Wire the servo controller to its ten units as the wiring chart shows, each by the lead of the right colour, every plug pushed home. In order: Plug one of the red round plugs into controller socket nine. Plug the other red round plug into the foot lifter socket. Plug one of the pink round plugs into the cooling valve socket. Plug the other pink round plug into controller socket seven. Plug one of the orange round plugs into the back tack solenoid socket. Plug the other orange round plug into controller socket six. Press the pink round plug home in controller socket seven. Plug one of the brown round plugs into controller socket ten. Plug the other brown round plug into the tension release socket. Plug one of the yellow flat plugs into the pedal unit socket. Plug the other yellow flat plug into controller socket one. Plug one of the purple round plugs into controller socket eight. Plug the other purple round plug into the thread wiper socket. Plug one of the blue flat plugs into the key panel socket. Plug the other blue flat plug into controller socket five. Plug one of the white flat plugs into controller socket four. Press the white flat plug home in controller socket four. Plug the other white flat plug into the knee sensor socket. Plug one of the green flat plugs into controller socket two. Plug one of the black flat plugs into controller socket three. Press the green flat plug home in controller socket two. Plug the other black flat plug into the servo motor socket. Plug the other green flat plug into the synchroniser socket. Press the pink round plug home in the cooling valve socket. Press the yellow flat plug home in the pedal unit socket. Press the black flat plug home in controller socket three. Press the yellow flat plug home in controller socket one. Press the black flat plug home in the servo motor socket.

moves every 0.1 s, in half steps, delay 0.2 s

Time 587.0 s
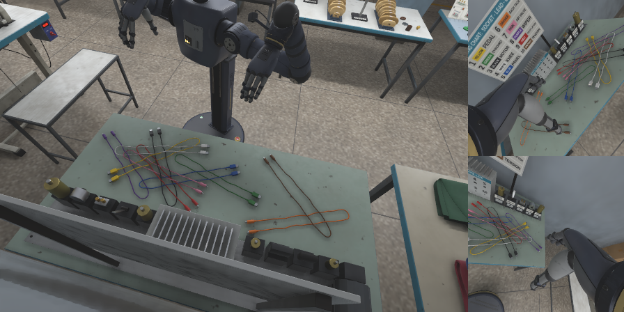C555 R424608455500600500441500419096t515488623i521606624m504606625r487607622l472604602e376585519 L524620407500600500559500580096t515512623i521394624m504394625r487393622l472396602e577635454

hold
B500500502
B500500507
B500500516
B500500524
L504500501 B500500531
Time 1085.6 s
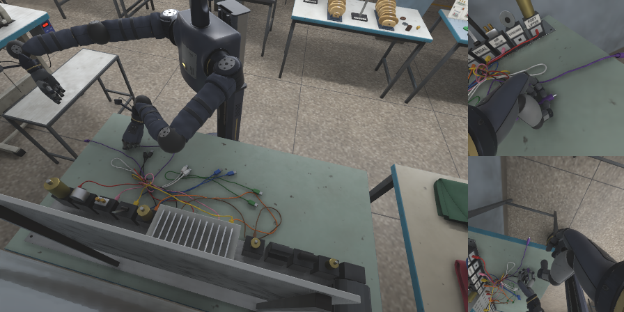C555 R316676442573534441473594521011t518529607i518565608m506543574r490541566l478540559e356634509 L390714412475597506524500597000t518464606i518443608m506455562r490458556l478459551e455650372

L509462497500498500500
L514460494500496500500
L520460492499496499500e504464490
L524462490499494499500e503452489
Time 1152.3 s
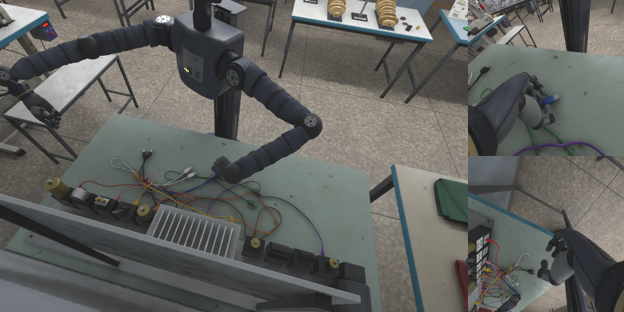C555 R331676406584534458469594515011t518529607i518565608m506543574r490541566l478540559e355635481 L506712378520597516561500420013t517473606i517433607m507457574r490460566l479461560e573641383

L501506501
L501506501
hold
L500504500
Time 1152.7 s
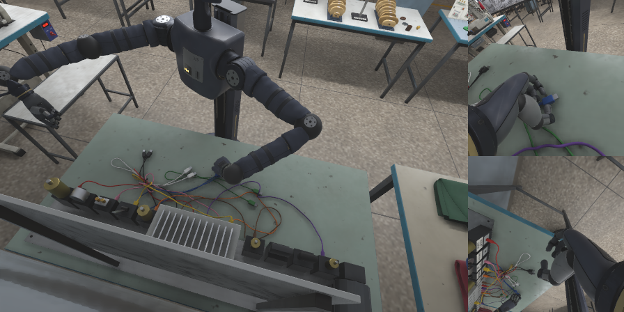C555 R331676406584534458469594515011t518529607i518565608m506543574r490541566l478540559e355635481 L506713378520597515561500420013t517473606i517433607m507457574r490460566l479461560e573641383

L499506501
L499506501
L500504500
L500504500
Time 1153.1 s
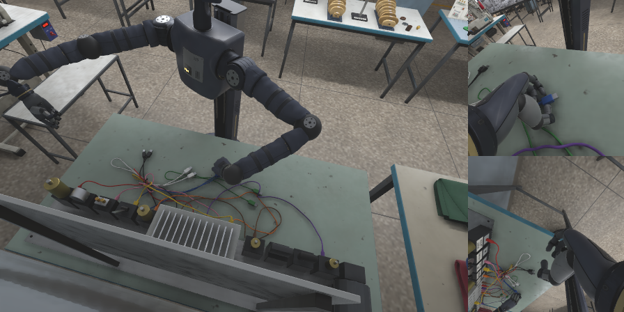C555 R331676406584534458469594515011t518529607i518565608m506543574r490541566l478540559e355635481 L506714378520597515561500420013t517473606i517433607m507457574r490460566l479461560e573642383

L499504501501502501500
L499504501
L500506500500500500500
L500506500
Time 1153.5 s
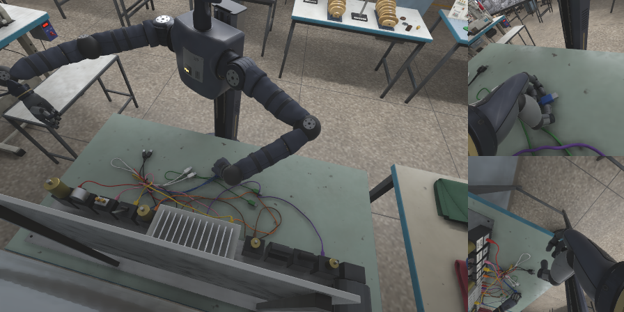C555 R331676406584534458469594515011t518529607i518565608m506543574r490541566l478540559e355635481 L506715379520597516560501420013t517473606i517433607m507457574r490460566l479461560e573643383

L500500500
hold
hold
hold
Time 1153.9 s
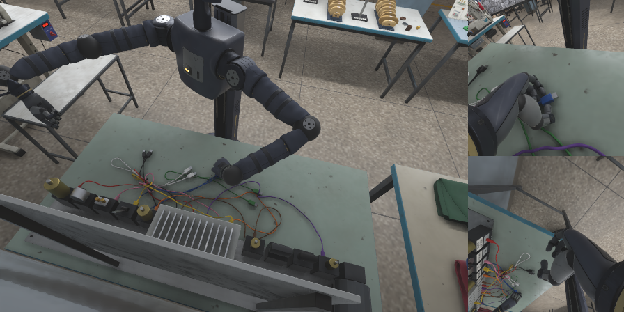C555 R331676406584534458469594515011t518529607i518565608m506543574r490541566l478540559e355635481 L506715378520597516560500420013t517473606i517433607m507457574r490460566l479461560e573643383

hold
hold
Lr500501500
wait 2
L501500501t500495500i500504500
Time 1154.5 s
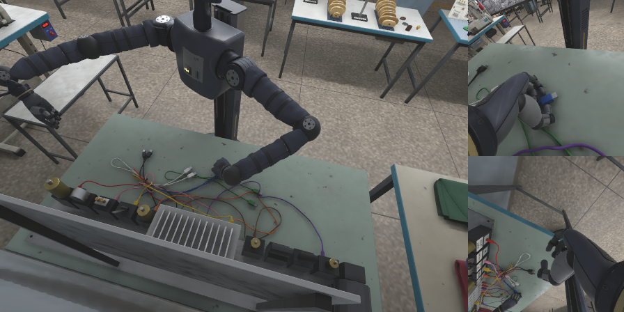C555 R331676406584534458469594515011t518529607i518565608m506543574r490541566l478540559e355635481 L506715378520597516560500420013t517473606i517433607m507457574r490460566l479461560e573643383

Lr500499500
Li500505500
Lt500498500i500505500
Li501505500
Lt500501499i500501499
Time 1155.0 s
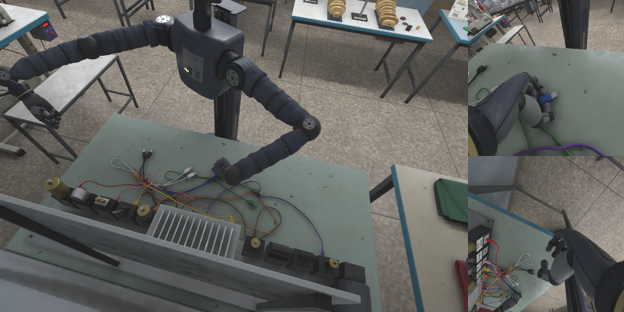C555 R331676406584534458469594515011t518529607i518565608m506543574r490541566l478540559e355635481 L506715379520597516560500420006t517469606i518438608m507457574r490460566l479461560e573643383

Lt501494496i502507496m500499498r500500498l500500498
L500502500t502486493i503513492m500500497r500500497
Lt502483492i503515491m500500497r500500497l501500497
L500502500m500500497r500500497
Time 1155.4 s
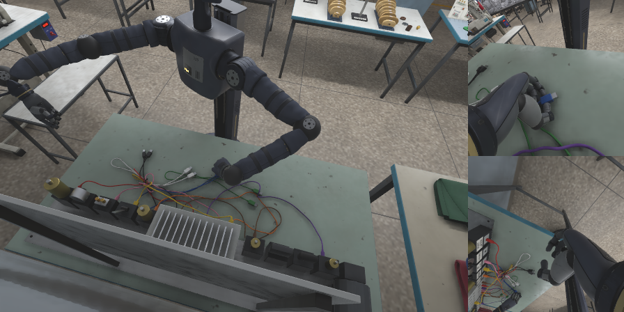C555 R331676406584534458469594515011t518529607i518565608m506543574r490541566l478540559e355635481 L506715379520597516560500420005t518468605i519440607m507456573r490460565l479461558e573643383

Lt501481490i501518489m500500497r500500497l501500497
Lm500500497r500500497
Lm500500497r500500497l500500498
Lm500500497l500500498
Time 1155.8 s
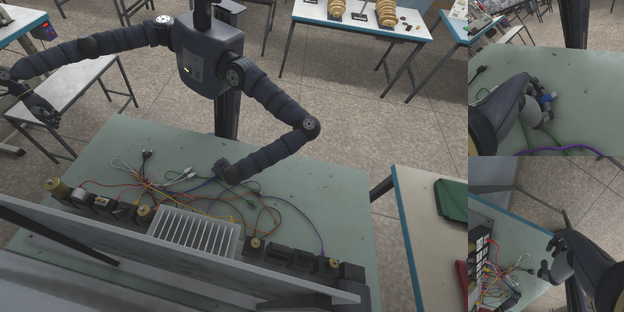C555 R331676406584534458469594515011t518529607i518565608m506543574r490541566l478540559e355635481 L506715379520597516560500420004t518467606i519440608m507457569r490460561l480461555e573643383

Lm500500497r500499497
hold
Lm500499498r500499498l500499499
hold
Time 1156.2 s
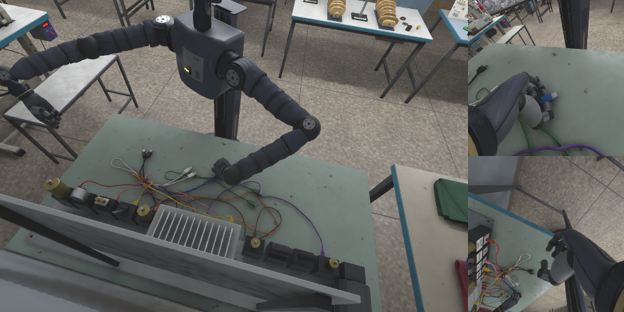C555 R331676406584534458469594515011t518529607i518565608m506543574r490541566l478540559e355635481 L506715379520597516560500420004t518467606i520440608m507456565r490459558l479461553e573643383

hold
Lt502482489m500499499r500499499l500499499
hold
hold
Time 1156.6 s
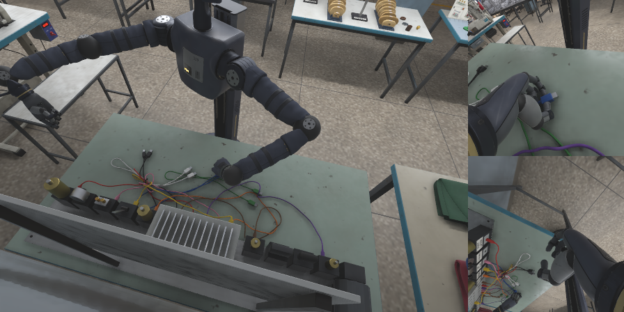C555 R331676406584534458469594515011t518529607i518565608m506543574r490541566l478540559e355635481 L506715379520597516560500420005t518467606i520440608m507455563r490459557l479460552e573643383

hold
hold
hold
hold
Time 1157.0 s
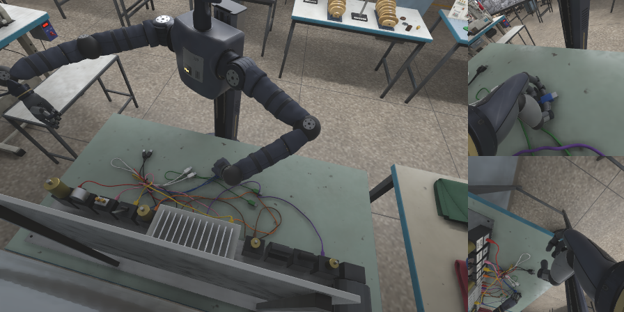C555 R331676406584534458469594515011t518529607i518565608m506543574r490541566l478540559e355635481 L506715379520597516560500420005t519467606i520440608m507455563r490458557l479459551e573643383

hold
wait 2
L501494501
L501484501
L501472499500502500500
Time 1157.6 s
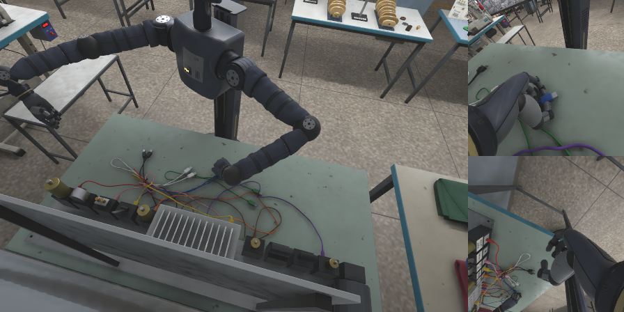C555 R331676406584534458469594515011t518529607i518565608m506543574r490541566l478540559e355635481 L506715379520597516560500420005t519467606i520440608m507455563r490458557l479459551e573643383

L504464493500506500500
L509460486500510500500
L511460480500514500500
L517466469500520500500
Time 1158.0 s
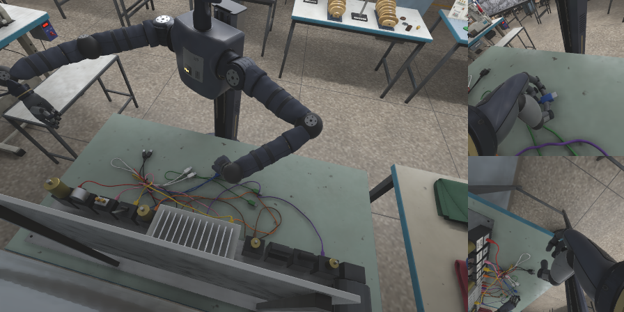C555 R331676406584534458470594515011t518529607i518565608m506543574r490541566l478540559e355635481 L507708377521597515557500418005t519467606i520440608m507455563r490458557l479459551e573639383

L523474463500524497500
L526480461500526497500
L524482459500526500500
L524484462500526500500
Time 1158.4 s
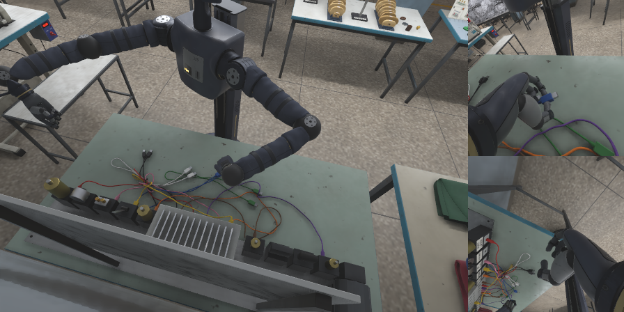C555 R331676406584534458469594515011t518529607i518565608m506543574r490541566l478540559e355635481 L511702370523597511543500410005t519467606i520440608m507455563r490458557l479459551e572643381

L526484463500526500500
L527486462500526497500
L526488461500526497500e485506487
L526490461499524499500e487484484
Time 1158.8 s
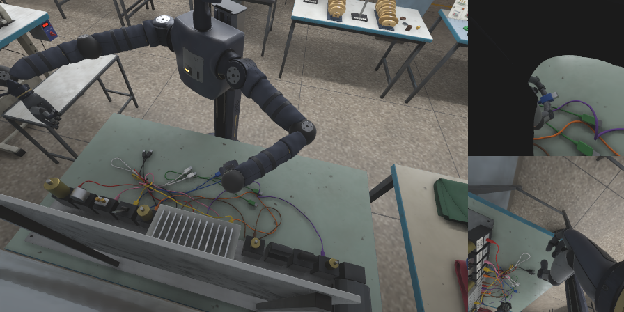C555 R331676406584534458469594515011t518529607i518565608m506543574r490541566l478540559e355635481 L517698361525597507525500403005t519467606i520440608m507455563r490458557l479459551e569647380

L526488461500522500500e490468484
L530490462500522500500e493460487
L536494465500522500500e496460490
L538498465499520499500e499466493
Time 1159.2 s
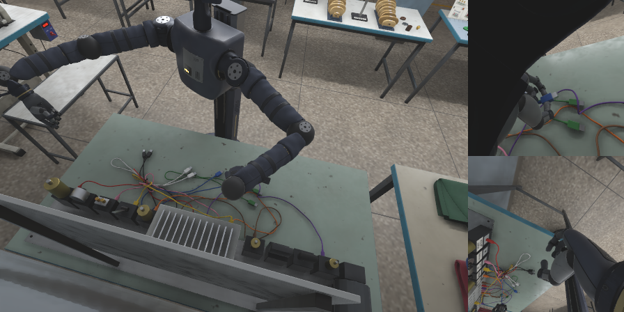C555 R331676406584534458469594515011t518529607i518565608m506543574r490541566l478540559e355635481 L523696352526597502508501400005t519467606i520440608m507455563r490458557l479459551e566642376

L538502465499516499500e499474496
L540504466500516500500e499480496
L543504466500516500500e499482496
L541504465499516499500e497486497
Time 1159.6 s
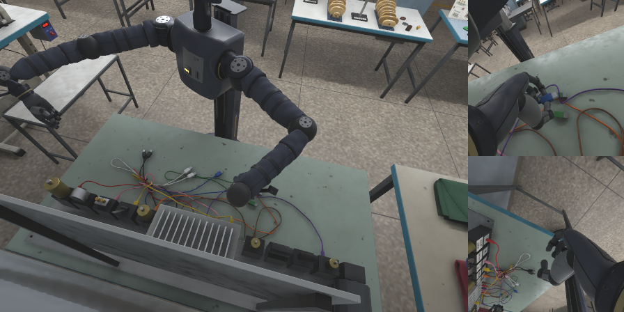C555 R331676406584534458469594515011t518529607i518565608m506543574r490541566l478540559e355635481 L531696345526597499494501400005t519467606i520440608m507455563r490458557l479459551e566636375

L540506466499516499500e497490497
L541506468500516500500e500494497
L541504468500516500500e500494500
L537502472499514499500
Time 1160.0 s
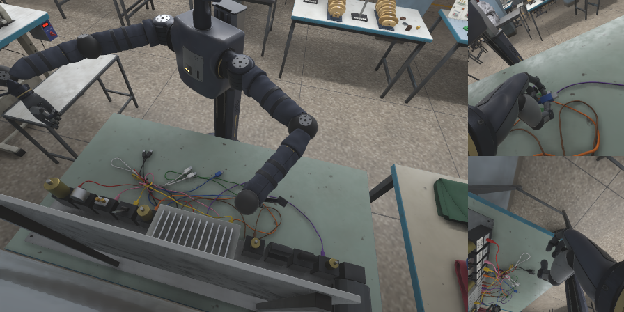C555 R331676406584534458469594515011t518529607i518565608m506543574r490541566l478540559e355635481 L540698337525597496483500402005t519467606i520440608m507455563r490458557l479459551e565634375

L530504476499512499500t502482490i502519488r499499499l500499500
L521506482500510500500
L514504486500506500500
L507502493499504499500
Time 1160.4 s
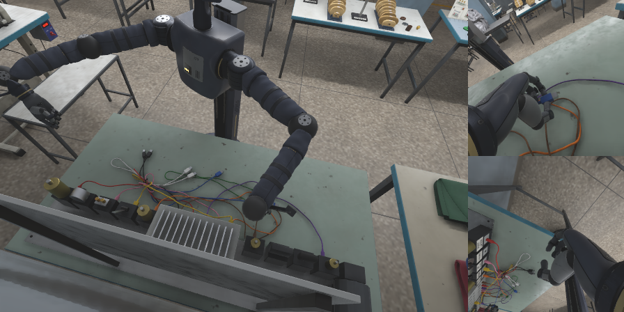C555 R331676406584534458469594515011t518529607i518565608m506543574r490541566l478540559e355635481 L547699332525597494474500404005t519467607i519440608m507455563r490457556l478458551e564633374

hold
hold
L506500497500502500500
L513502493500504500500
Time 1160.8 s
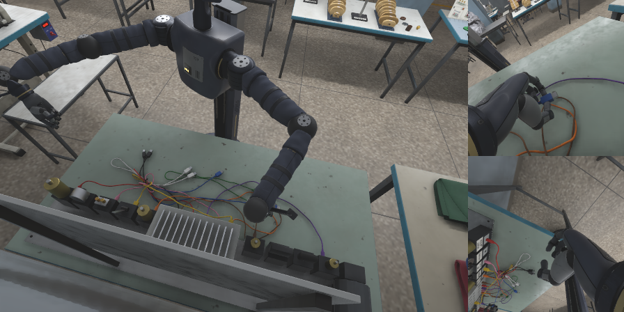C555 R331676406584534458469594515011t518529607i518565608m506543574r490541566l478540559e355635481 L547699331525597493472500404005t519467607i519440608m507455563r490457556l478458551e564633374

L520502489500508500500
L527500485500512500500
L531500480500514500500
L533502476500516500500
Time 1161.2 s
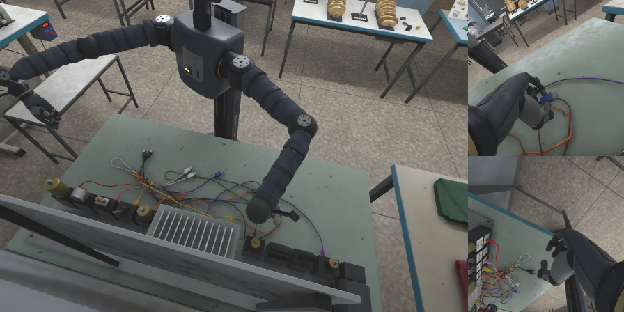C555 R331676406584534458470594515011t518529607i518565608m506543574r490541566l478540559e355635481 L551699329525597491466500406005t519467607i519440608m507455563r490457556l478458551e565633375

L535504476500518500500
L534504478500520500500
L531504480500522500500
L526506480499526501500
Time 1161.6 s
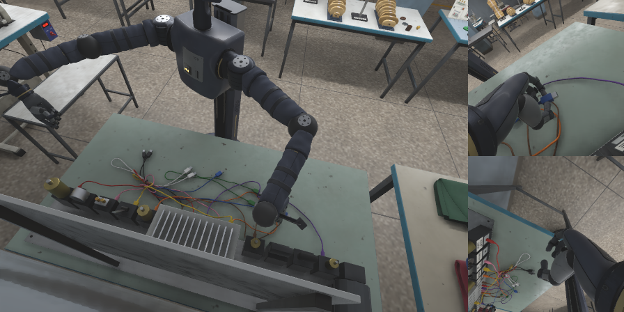C555 R331676406584534458470594515011t518529607i518565608m506543574r490541566l478540559e355635481 L559700323523597489455500411005t519467607i519440608m507455563r490457556l478458551e565634375

L517506483497528500500
L509504486499528499500
L503504489500528500500
L501504490500528500500
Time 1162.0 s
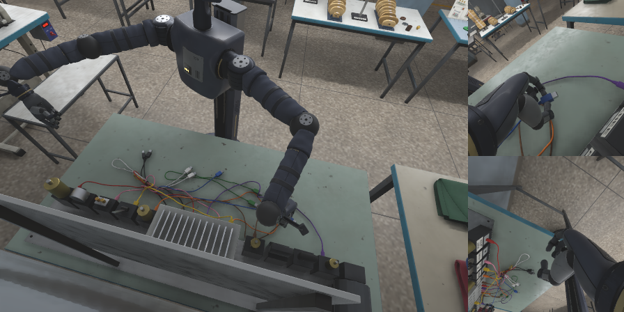C555 R331676406584534458469594515011t518529607i518565608m506543574r490541566l478540559e355635481 L562701320520597484438500422005t519467607i519440608m507455563r490457556l478458551e567633376

L500504492500528500500
L497506494500528500500
L497506494500526500500
L496506493500526500500
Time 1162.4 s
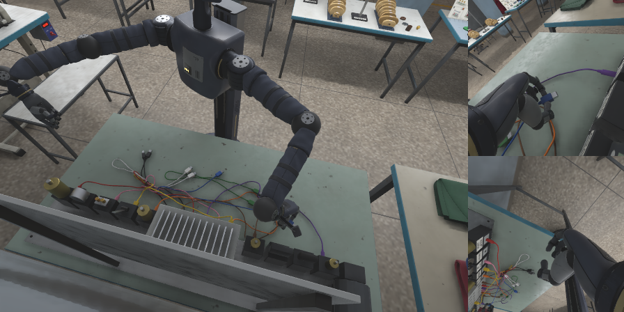C555 R331676406584534458470594515011t518529607i518565608m506543574r490541566l478540559e355635481 L562702318516597480423500436005t519467607i519440608m507455563r490457556l478458551e569633378

L496504493500528500500
L493504493500528500500
L493504493500528500500
L493504493500528500500
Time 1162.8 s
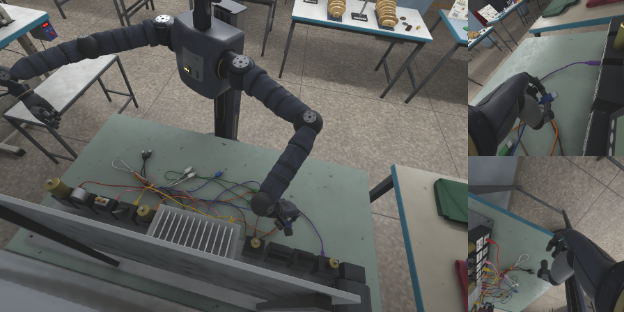C555 R331676406584534458470594515011t518529607i518565608m506543574r490541566l478540559e355635481 L561703316512597478412500453005t519468607i519440608m507455563r490457556l478458551e571633379

L493504493500528500500
L492504491500528500500
L493504490500528500500
L492504491499528499500
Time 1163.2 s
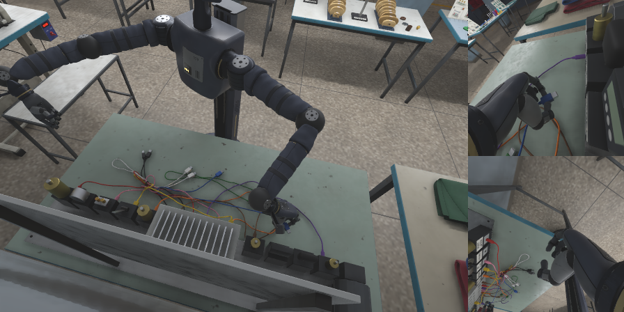C555 R331676406584534458470594515011t518529607i518565608m506543574r490541566l478540559e355635481 L559704314508597476404501472005t519468607i519440608m507455563r490457556l478458551e572633381

L490504490499528499500
L490504490500528500500
L489504489501528499500
L489506489500528497500
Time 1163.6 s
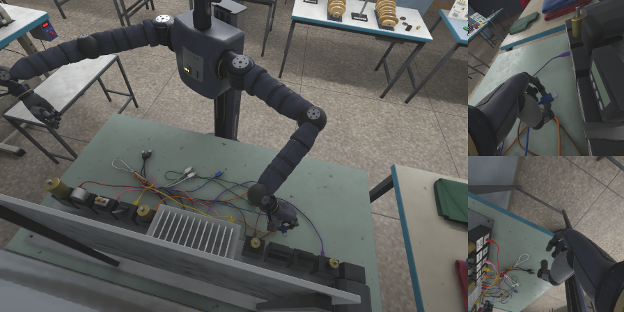C555 R331676406584534458470594515011t518529607i518565608m506543574r490541566l478540559e355635481 L556705312503597474400501493005t519468607i519440608m507455563r490457556l478458551e574632383

L487504487500528500500
L489504486500528500500
L490502487499524499500
L492502491500518497500
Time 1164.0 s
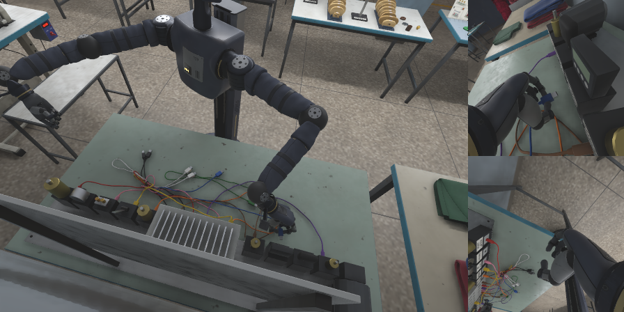C555 R331676406584534458470594515011t518529607i518565608m506543574r490541566l478540559e355635481 L554706309499597475401502513005t519468607i519440608m507455563r490457556l478458551e575632384

L494502494501514499500
L496502496500510500500
hold
hold
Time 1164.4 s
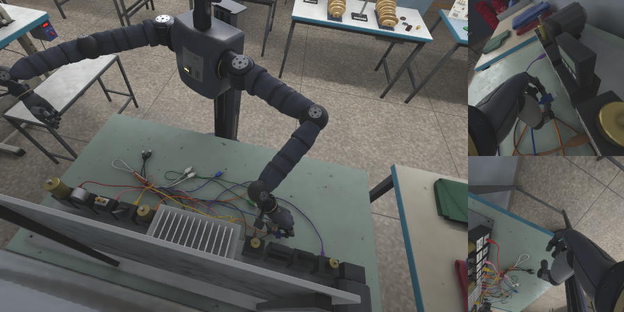C555 R331676406584534458470594515011t518529607i518565608m506543574r490541566l478540559e355635481 L552707307497597475403503524005t519468607i519440608m507455563r490457556l478458551e576632384

hold
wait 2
L500500497501502501500
L500500494501504504500
L500500492501504504500
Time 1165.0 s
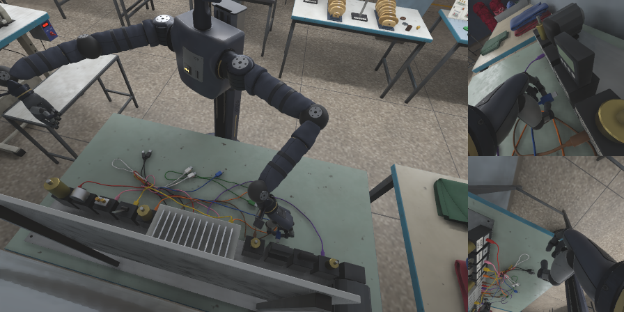C555 R331676406584534458469594515011t518529607i518565608m506543574r490541566l478540559e355635481 L552707307497597475403503525005t519468607i519440608m507455563r490457556l478458551e576632384

L501500490501504504500
L500500489503504506500
L499500490503504506500
L499500493501502504500
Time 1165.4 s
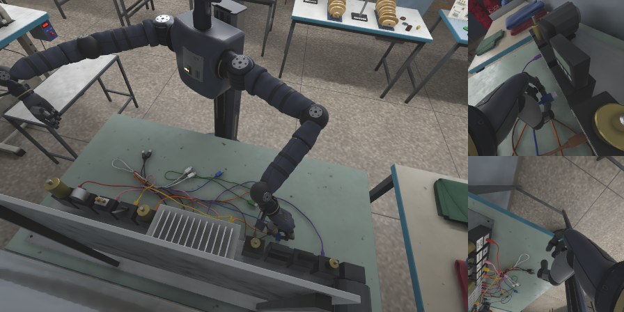C555 R331676406584534458470594515011t518529607i518565608m506543574r490541566l478540559e355635481 L552707305492597477404499528005t519468607i519440608m507455563r490457556l478458551e576632384

L501500496500502503500
hold
hold
L500500500
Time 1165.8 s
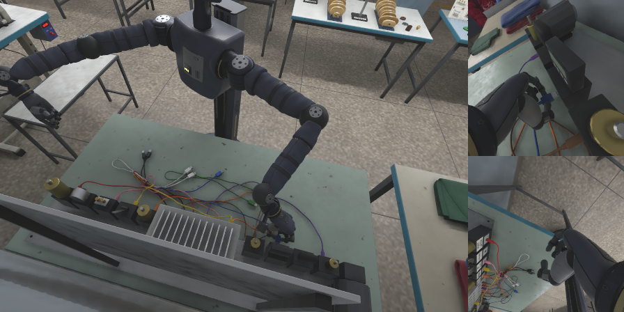C555 R331676406584534458470594515011t518529607i518565608m506543574r490541566l478540559e355635481 L552707304490597477404497529005t519468607i519440608m507455563r490457556l478458551e576632384

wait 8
L499500499
L499500499501500501500
L499500499
L499500496
hold
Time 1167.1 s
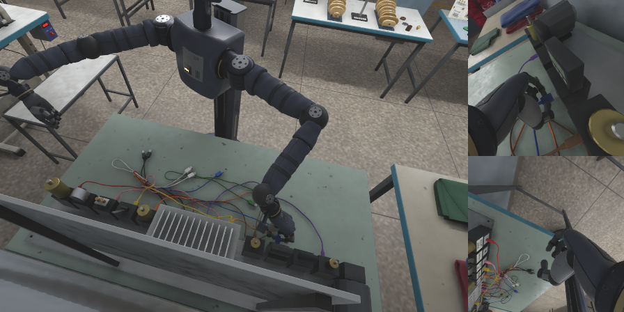C555 R331676406584534458470594515011t518529607i518565608m506543574r490541566l478540559e355635481 L551707304489597478404496529005t519468607i519440608m507455563r490457556l478458551e575632384

L500500497
L500500497
L499500496
hold
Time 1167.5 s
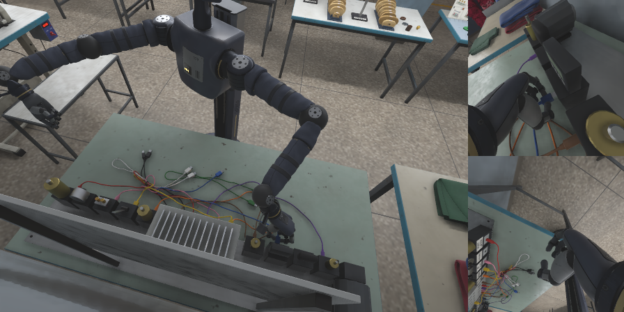C555 R331676406584534458469594515011t518529607i518565608m506543574r490541566l478540559e355635481 L551707303489597478404496529005t519468607i519440608m507455563r490457556l478458551e575632384

L499500496
L499500496
L500500500
hold
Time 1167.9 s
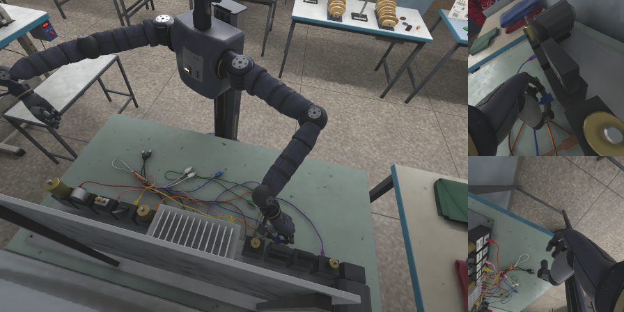C555 R331676406584534458469594515011t518529607i518565608m506543574r490541566l478540559e355635481 L551707303489597478404496529005t519468607i519441608m507455563r490457556l478458551e575632383

hold
hold
hold
hold
hold
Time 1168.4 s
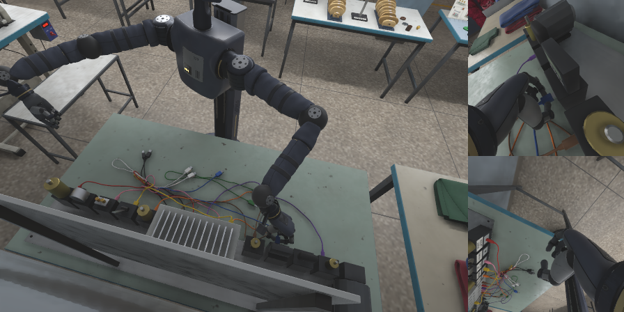C555 R331676406584534458469594515011t518529607i518565608m506543574r490541566l478540559e355635481 L551707303489597478404496529005t519468607i519441608m507455563r490457556l478458551e575632383

L497500494
L497500491
L496498487
L496500487
L496500487
L497500489
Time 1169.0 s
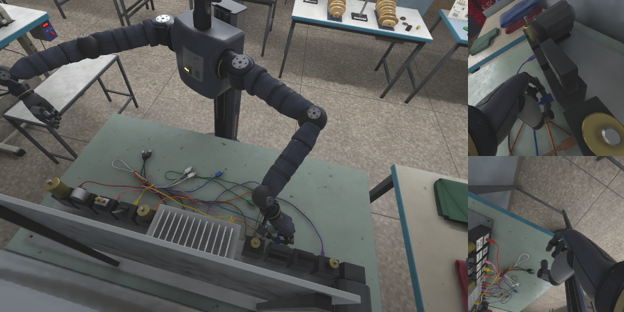C555 R331676406584534458469594515011t518529607i518565608m506543574r490541566l478540559e355635481 L551707302490597478404496529005t519468607i519441608m507455563r490457556l478458551e574632382

L497500489
L496500487
L496500487
L496500487
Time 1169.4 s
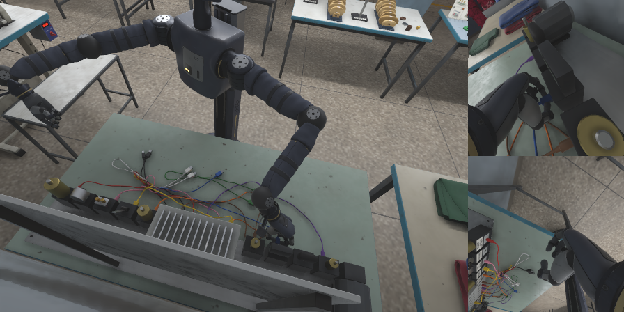C555 R331676407584534458469594515011t518529607i518565608m506543574r490541566l478540559e355635481 L551707301490597478404496529005t518468607i519441608m507455563r490457556l478458551e573633382

L496500487
L496500487
hold
L496500487
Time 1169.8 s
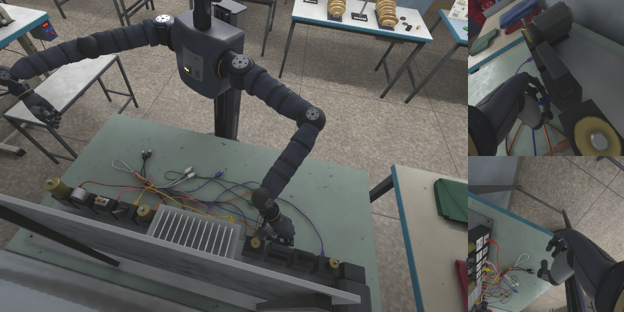C555 R331676407584534458469594515011t518529607i518565608m506543574r490541566l478540559e355635481 L550707300490597478404497529005t517467607i519441608m507455563r490457556l478458551e573633381

L496500487
L496500487
L496500487
L496500487
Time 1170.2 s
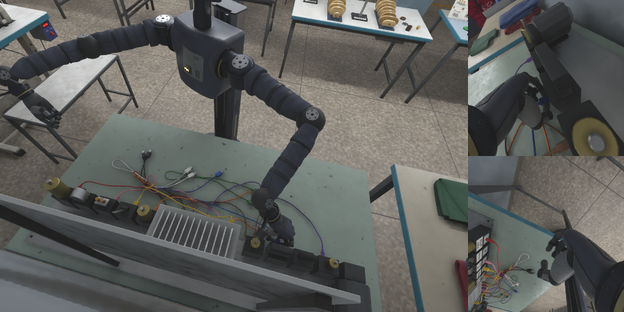C555 R331675407584534458469594515011t518529607i518565608m506543574r490541566l478540559e355635481 L550707300490597478404497529005t516467606i519441608m507455563r490457556l478458551e572633381

L494500486
hold
hold
hold
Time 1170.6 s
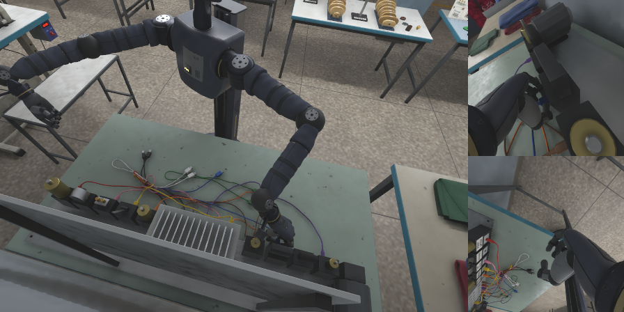C555 R331675407584534458469594515011t518529607i518565608m506543574r490541566l478540559e355635481 L550707299490597478404497529004t516467606i519441608m507455563r490457556l478458551e572633381

Lt505482491i503518487
hold
hold
hold
L497500494
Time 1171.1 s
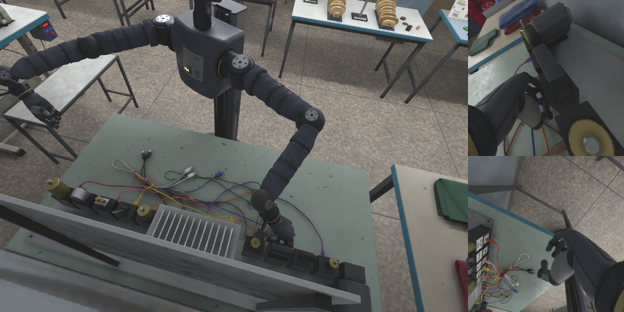C555 R331675407584534458469594515011t518529607i518565608m506543574r490541566l478540559e355635481 L550707299490597478404497529004t516467606i519441608m507455563r490457556l478458551e572633381

L499500499
L499500504
L501500507
L500500508
L500500508
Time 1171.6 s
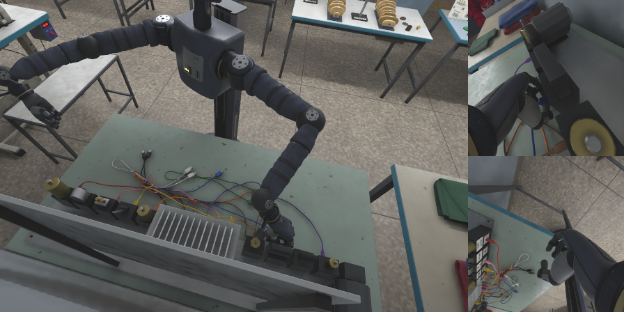C555 R331676406584534458469594515011t518529607i518565608m506543574r490541566l478540559e355635481 L550707300490597477404496529004t518467606i519441608m507455563r490457556l478458551e573633382

hold
L500500506
hold
hold
L499500504
